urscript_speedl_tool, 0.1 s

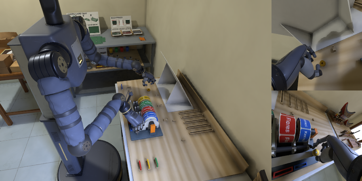R 5 811 669, 0 100 0, 89 0 -46, 6, tips -1 32 124, 31 60 126, 6 45 70, -10 41 62, -21 40 56. L 99 823 1107, 0 100 0, -92 0 -39, 16, tips 17 -25 106, 17 -68 107, 6 -44 74, -10 -41 66, -21 -39 59. Base. Camera 891, 0 62 79, 100 1 0

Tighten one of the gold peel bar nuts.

speedl(in_tool([0.000, 0.000, 0.000, 0.00, 0.00, 0.00]), a=5) # right
rq_move(255) # right
set_thumb([0.019, 0.015, -0.002]) # right
set_index([-0.020, -0.030, -0.011]) # right
set_middle([0.000, 0.000, 0.000]) # right
set_ring([0.000, 0.000, 0.000]) # right
set_little([0.000, 0.000, 0.000]) # right
speedl(in_tool([0.000, 0.000, 0.000, 0.00, 0.00, 0.00]), a=5) # left
rq_move(213) # left
set_thumb([0.000, 0.000, 0.000]) # left
set_index([0.000, 0.000, 0.000]) # left
set_middle([0.000, 0.000, 0.000]) # left
set_ring([0.000, 0.000, 0.000]) # left
set_little([0.000, 0.000, 0.000]) # left
set_base([0.000, 0.000, 0.00])
